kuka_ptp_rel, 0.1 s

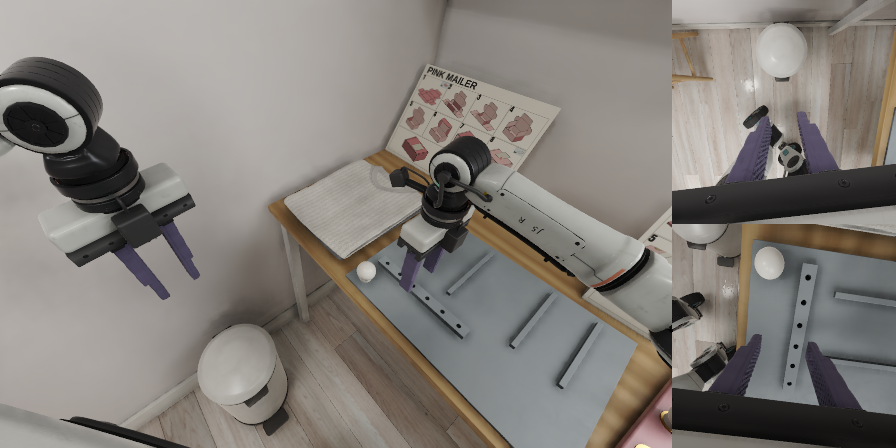R joints 65 16 -68 82 -116 100 7, 497 -65 106, -1 0 -100, 79 -62 -1, 60. L joints 101 77 -93 133 97 -94 -64, 319 303 224, 0 0 -100, 86 -51 0, 36. Torso joints 378. Base. Camera 148 19 588, 67 16 -73, 23 -97 0

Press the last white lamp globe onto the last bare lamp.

R: PTP_REL {A1 1.20, A2 -4.10, A3 -0.61, A4 -5.04, A5 -0.34, A6 -0.78, A7 -0.49}
L: PTP_REL {A1 -0.01, A2 0.04, A3 -0.01, A4 -0.01, A5 -0.01, A6 0.01, A7 -0.05}
